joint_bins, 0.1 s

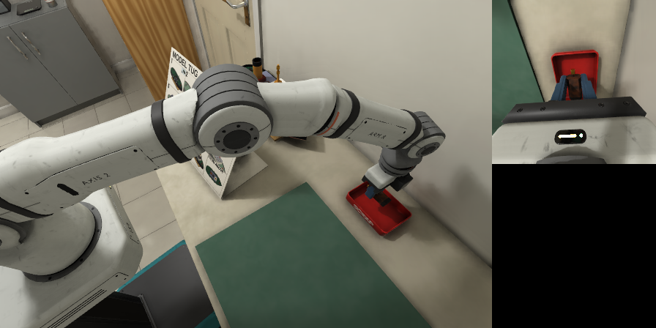R joints 25 74 47 0 60 72, 720 -311 70, -1 1 -100, 99 -12 -1, 26. Torso joints 604. Base. Camera 307 -386 675, 28 50 -82, 79 -60 -10

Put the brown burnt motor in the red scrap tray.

127 128 128 128 128 129 39 128 128 128 128
